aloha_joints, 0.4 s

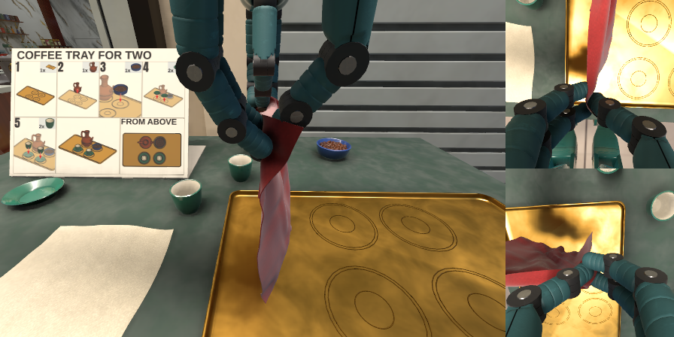R joints 111 37 -89 87 108 -80 72, 464 -11 211, 0 0 -100, 100 -3 0, 0, tips 0 -5 143, 12 1 143, -12 7 146. L joints 94 32 -62 122 -96 103 16, 328 -8 220, 21 -1 -98, -3 -100 0, 0, tips 0 6 147, 12 -6 148, -12 -4 148. Torso joints 481. Base. Head 0 30. Camera 199 0 261, 87 0 -49, 0 -100 0
[1.646, 0.556, -1.075, 2.134, -1.678, 1.792, 0.284, 0.00, 0.000, 0.006, 0.147, 0.012, -0.006, 0.148, -0.012, -0.004, 0.148, 1.944, 0.643, -1.554, 1.515, 1.884, -1.399, 1.251, 0.00, 0.000, -0.005, 0.143, 0.012, 0.001, 0.143, -0.012, 0.007, 0.146, 0.481, 0.000, 0.000, 0.000, 0.004, 0.515]

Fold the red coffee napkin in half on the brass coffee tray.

[1.646, 0.556, -1.075, 2.135, -1.678, 1.792, 0.284, 0.00, 0.000, -0.007, 0.141, 0.012, 0.005, 0.143, -0.012, 0.007, 0.143, 1.944, 0.643, -1.554, 1.514, 1.883, -1.399, 1.250, 0.00, 0.000, 0.003, 0.139, 0.012, 0.000, 0.142, -0.012, -0.002, 0.142, 0.481, 0.000, 0.000, 0.000, 0.000, 0.520]
